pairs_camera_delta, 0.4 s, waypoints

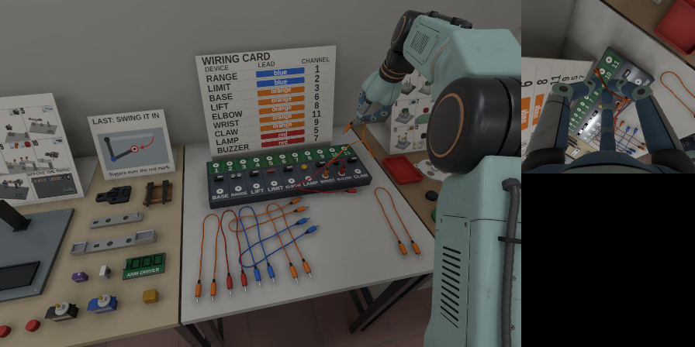R 300 -165 731, -7 47 88, 19 87 -45, 8, tips 0 -19 147, 8 3 146, -8 3 146. Base. Camera 598, 0 -70 -72

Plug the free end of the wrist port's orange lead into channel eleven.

position x=+3 y=+6 z=-8 rotation rx=-0.1 ry=-2.8 rz=-2.9 grip=-8 thumb thumb_x=+0 thumb_y=+1 thumb_z=+0 index index_x=-3 index_y=+0 index_z=-1 middle middle_x=+3 middle_y=+0 middle_z=-1 | base forward=+0 left=+0 turn_left=+0.0
